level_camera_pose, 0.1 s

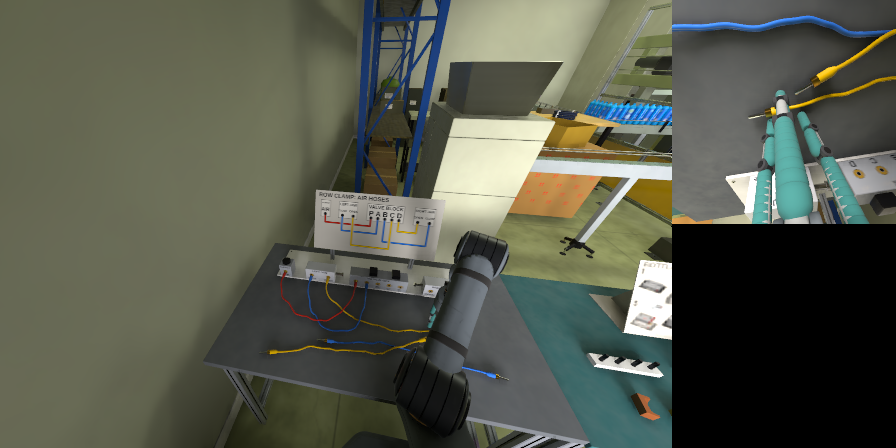R 397 838 474, -1 100 0, -90 -1 -43, 45. Base. Camera 856, 0 58 81, 100 0 0
R599710368499600500410499457045 B500500500

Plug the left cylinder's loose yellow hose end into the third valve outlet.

R600710369500600500409499458045
